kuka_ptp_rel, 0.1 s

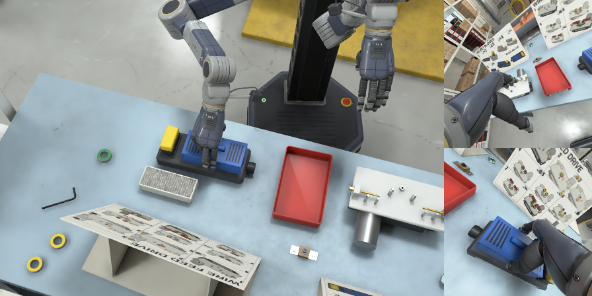R joints 65 71 -72 94 50 -78 35, 549 -356 933, -1 1 -100, 97 -23 -1, 69, tips 15 7 125, 23 92 127, 6 90 125, -10 40 60, -21 40 54. L joints -56 80 26 90 -59 -116 -8, 476 -4 1141, 0 0 -100, -100 0 0, 96, tips 15 12 123, 21 -106 124, 4 -106 125, -13 -107 122, -28 -104 102. Torso joints 528. Camera 1210 -299 2165, -48 -3 -88, -4 100 -1

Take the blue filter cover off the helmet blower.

R: PTP_REL {A1 -0.09, A2 0.23, A3 0.23, A4 0.04, A5 0.20, A6 -0.27, A7 0.03}
R: GRIP(54.3)
R: SET_middle({middle_x 0.5, middle_y -0.9, middle_z -1.0})
R: SET_ring({ring_x 0.1, ring_y 0.9, ring_z -2.7})
R: SET_little({little_x -0.4, little_y 1.0, little_z -2.0})
